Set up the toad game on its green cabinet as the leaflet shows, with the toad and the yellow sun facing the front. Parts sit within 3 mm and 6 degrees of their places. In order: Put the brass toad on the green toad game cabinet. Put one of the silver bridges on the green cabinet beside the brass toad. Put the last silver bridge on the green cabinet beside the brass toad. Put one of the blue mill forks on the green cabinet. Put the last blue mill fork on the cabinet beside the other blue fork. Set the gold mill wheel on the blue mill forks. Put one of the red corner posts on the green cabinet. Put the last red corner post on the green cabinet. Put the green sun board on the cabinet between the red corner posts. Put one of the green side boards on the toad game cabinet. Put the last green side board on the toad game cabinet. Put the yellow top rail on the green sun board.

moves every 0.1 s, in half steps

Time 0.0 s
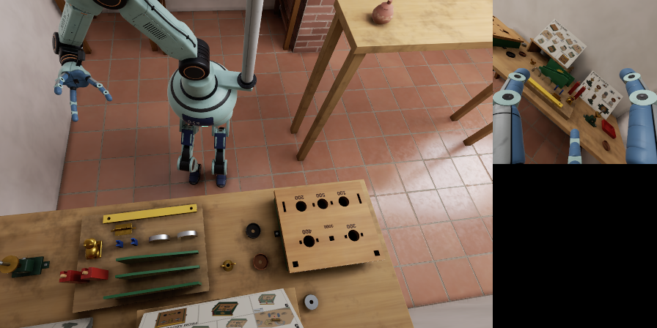C564 R381684389540508409409488459142t500418647i571541647m429541647e415617440

hold
R500494500
R500480500e500480500
R501462498e497462501
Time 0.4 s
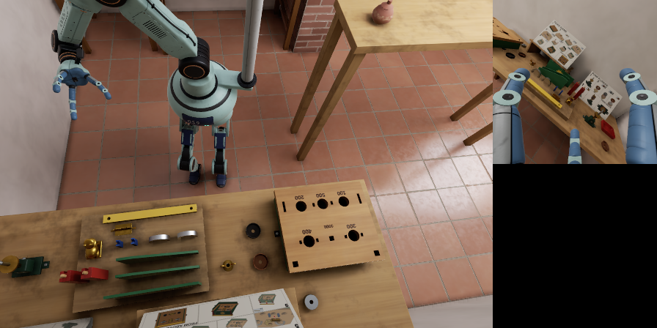C564 R381680389540507409409488459142t500418647i571541647m429541647e416616440

R500450496e499450504
R500448496500500500500e500450504
R500452500e498452506
R501460503e493454506
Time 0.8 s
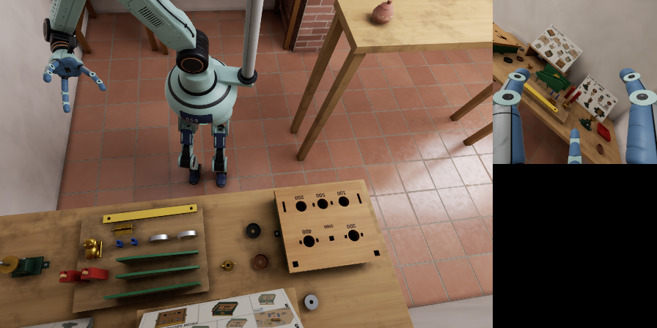C564 R381669389540507409409488459142t500418647i571541647m429541647e416605441

R500474500e485458507
R500490500e485476505
R499502502
hold
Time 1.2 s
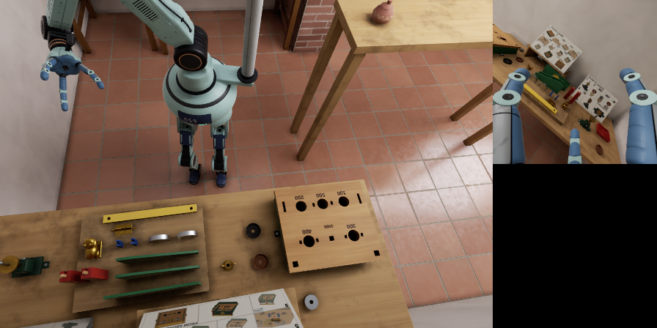C564 R381668388540507409409488459142t500418647i571541647m429541647e413599442

hold
hold
hold
B503503503
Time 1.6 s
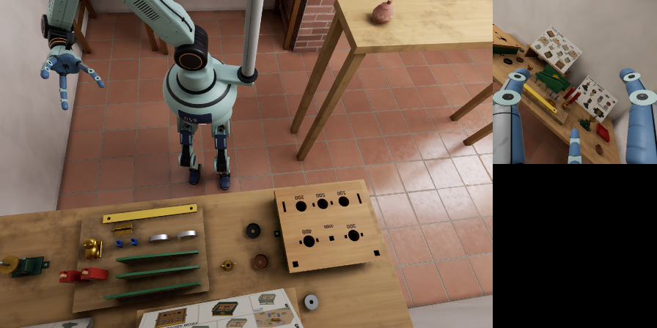C564 R381667389540507409409488459142t500418647i571541647m429541647e414599442

B509509509
B516517516
B522523522
B527528526
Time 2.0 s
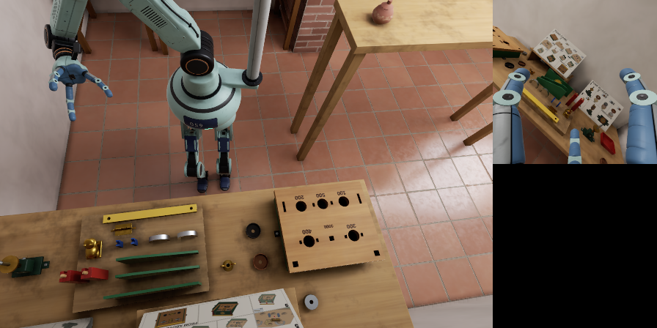C564 R391667377545507411412488455142t500418647i571541647m429541647e420599434

B530532530
B531534531
B531534532
B531533531
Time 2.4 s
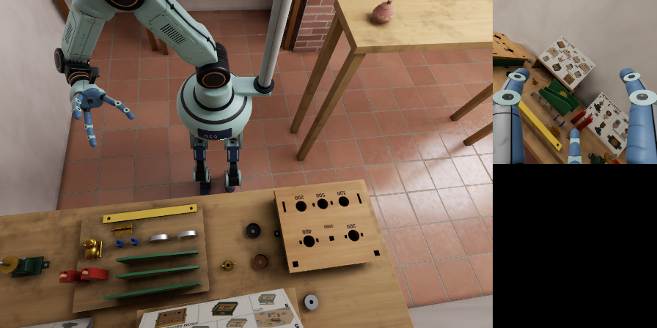C564 R410667358552507415416488447142t500418647i571541647m429541647e435599415

B527529528
B523525524
B518519518
B512512512
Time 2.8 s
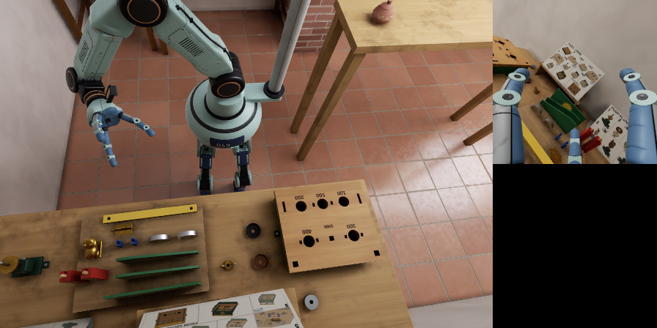C564 R427667343558507419420488441142t500418647i571541647m429541647e448599402

B505506505
hold
hold
hold
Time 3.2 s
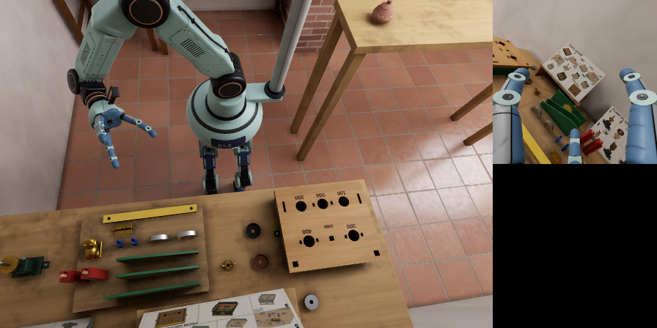C564 R429667342559507419420488441142t500418647i571541647m429541647e450599401

hold
hold
hold
hold
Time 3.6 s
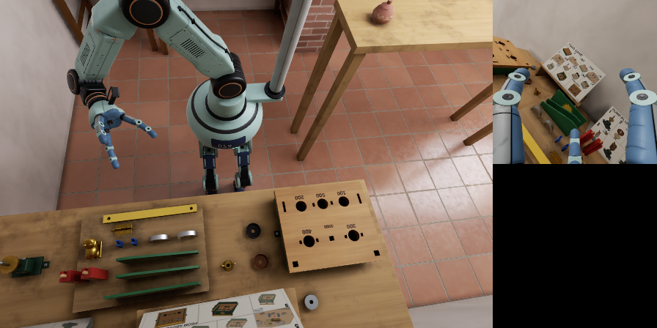C564 R429667342559507420420488441142t500418647i571541647m429541647e450599401

R498498495501506503500t500511500i491495500m509495500
R498498489502514505500t500512500i490494500m510494500
R497498480504522508500t500511500i490495500m510495500
R495498473507528509500t500507499i491495499m509495499
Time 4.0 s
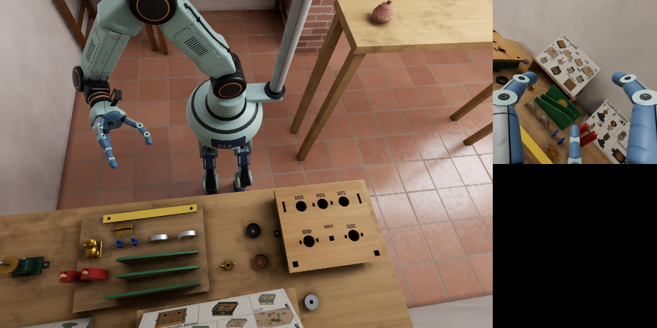C564 R428667338548511413414485450123t500430647i560535647m440535647e454597401

R492502469512530513500t500506500i491495500m509495500
R490504469514530514500t500505500i491494500m509494500
R486504467518528515500t500506500i490494500m510494500
R485504467519528518500t500507500i490494500m510494500
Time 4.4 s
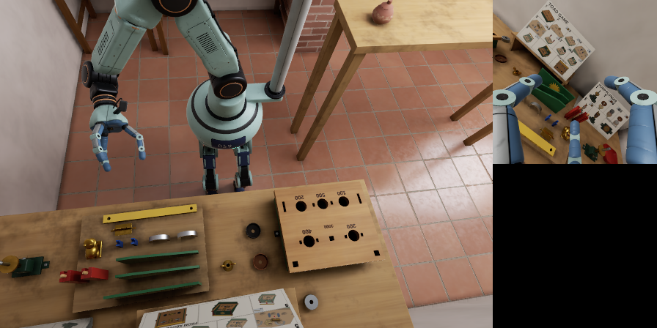C564 R425668331527526407407480468101t500438647i549528647m451528647e466591402

R485504465521524518500t500508500i490494500m510494500
R487504465525522518500t500508500i491495500m509495500
R485504465527522519500t500508500i496498500m504498500
R487502465525522518500t500508500i496498500m504498500
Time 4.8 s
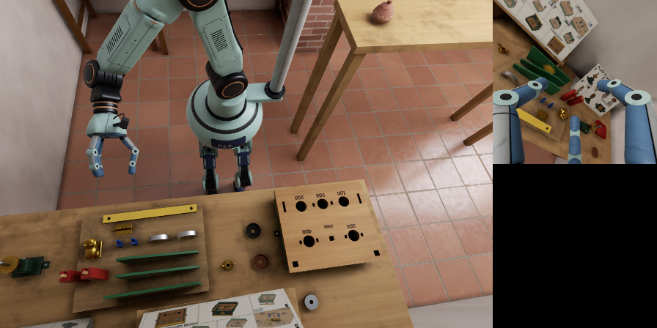C564 R421670323507544411406472479081t500447647i540523647m460523647e478588403

R486502467526520516500t500508500
R486504467528520517500t500501500i495497499m505497499
R488506470528522517500t500513498i480489495m520489495
R489512472526522516500t500505499i494496499m506496499
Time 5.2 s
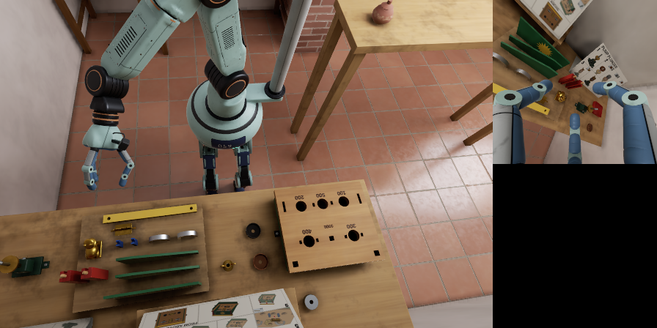C564 R418671317487561422408464487058t500457646i530517645m470517645e486587404

R489520472527522514500t500518497i484491496m516491496
R486530474527522514500t500497501i511506502m489506502
R486538476524522517500
R484544475521522518500
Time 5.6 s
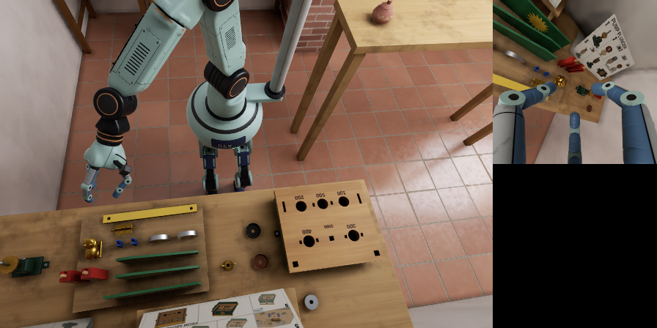C564 R414679312468571437411455494065t500458647i534520646m466520646e487587402

R482548474517520519500
R479548477512516519500
R477542481508510518500
R480536480503504516500
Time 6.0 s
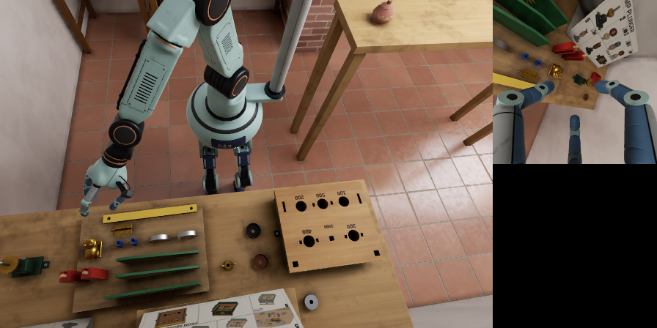C564 R409687308454570446417445499071t500456647i538522646m462522646e482590393

R481536482499502515500
R478540485497498514500
R473542486495496513500
R471544492495494509500
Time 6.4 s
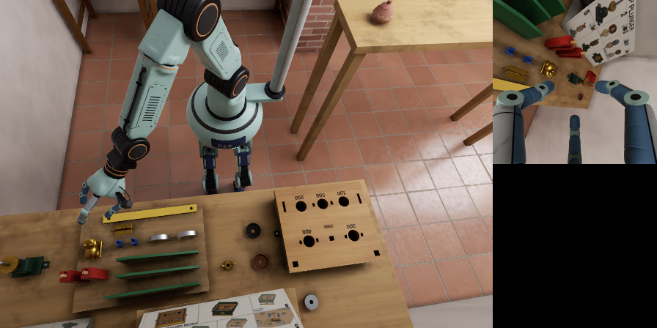C564 R403696303447564445423436499071t500456647i538522646m462522646e477594385

R472544496493490506500
R473546499493488502500
R474548501494486498500
R475550504494484493500
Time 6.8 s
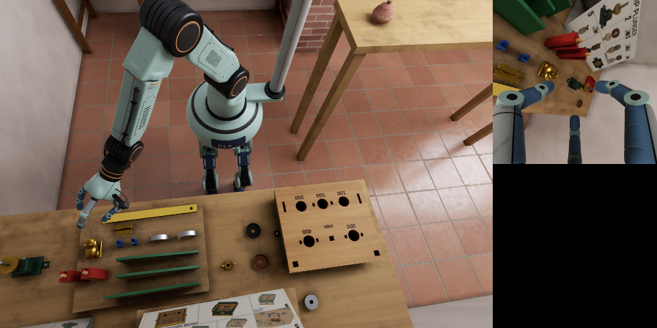C564 R398706303453561437424436495071t500456647i538522646m462522646e467599379

R475550506493484491500
R475552506493482489500
R475552506494478487500
R473552505493476485500
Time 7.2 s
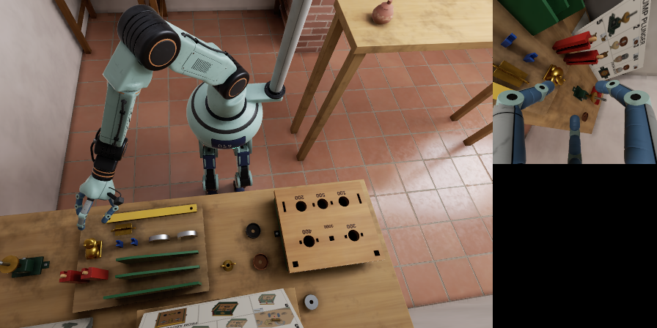C564 R393718303468562428419442486071t500456647i538522646m462522646e455607376

R471552504492474482500
R468552501490472481500
R467552498490468481500
R467552498491468484500
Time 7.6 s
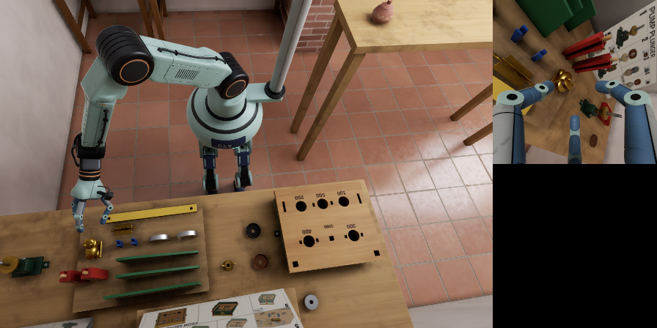C564 R387729303493559420417453472071t500456647i538522646m462522646e438619376

R471554498493468485500
R479554488494474487500
R489550479496482492500
R498536471499492497500
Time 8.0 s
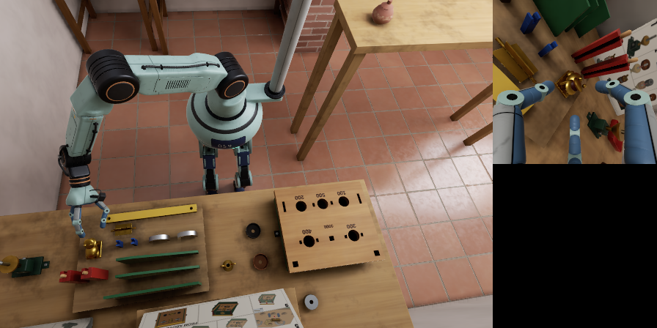C564 R383740300512557418419458459071t500456647i538522646m462522646e425636374

R503522474
R503508486500500500500
hold
hold
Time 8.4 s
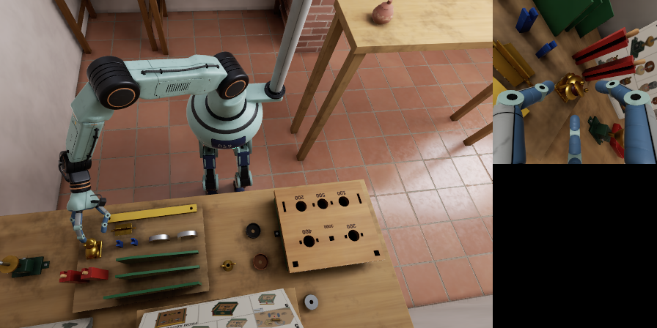C564 R384742297512557419419458459071t500456647i538522646m462522646e425639372

hold
R500506487t500504500i497498500m503498500
R501512473t500505500i496498500m504498500
R502518465498498499500t500505500
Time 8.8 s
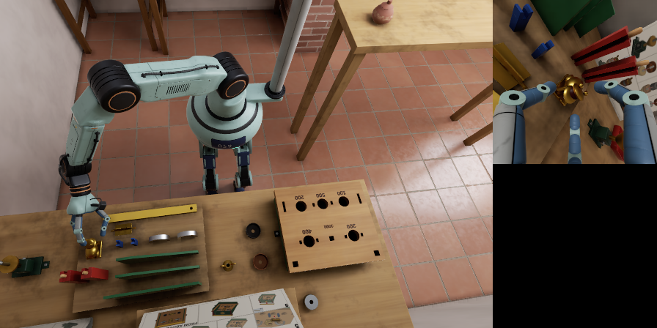C564 R384743293513557419419458459065t500460647i536520646m464520646e425641371

R504520461t500505500i496498500m504498500
R503522463t500505500i496498500m504498500
R504520467t500505500i496498500m504498500
R505516474t500505500i496498500m504498500
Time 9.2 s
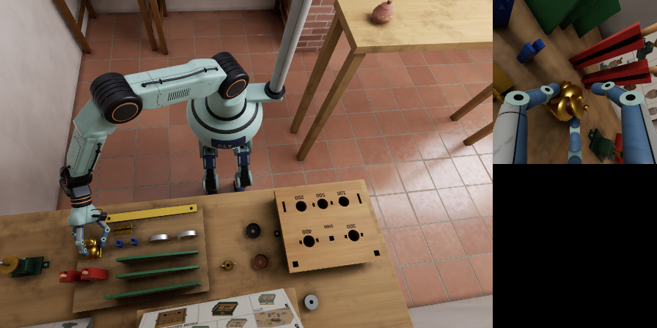C564 R385747286513556418419459458057t500465647i532519646m468519646e425647367

R502512482t500505500i496498500m504498500
Rt500505500i496498500m504498500
Rt500505500i496498500m504498500
Rt500505500i496498500m504498500
